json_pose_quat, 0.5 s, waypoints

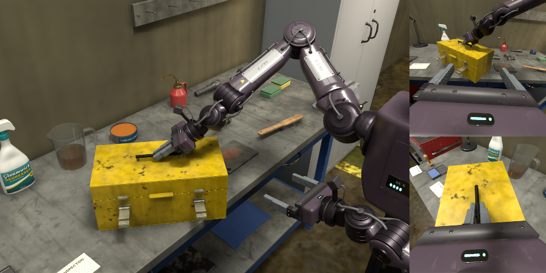R 407 -658 197, 63 -52 -58, -64 -77 1, 10. L 329 -259 248, -5 -99 -14, -100 5 0, 110. Camera 1019 107 904, -61 -57 -55, -68 73 0
{"right": {"position": [0.407, -0.658, 0.197], "rotation": [0.158, 0.836, -0.298, 0.433], "gripper": 0.010}, "left": {"position": [0.329, -0.259, 0.248], "rotation": [0.476, 0.518, -0.548, 0.453], "gripper": 0.110}}

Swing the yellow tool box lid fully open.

{"right": {"position": [0.406, -0.660, 0.200], "rotation": [0.141, 0.833, -0.304, 0.439], "gripper": 0.000}, "left": {"position": [0.329, -0.259, 0.247]}}
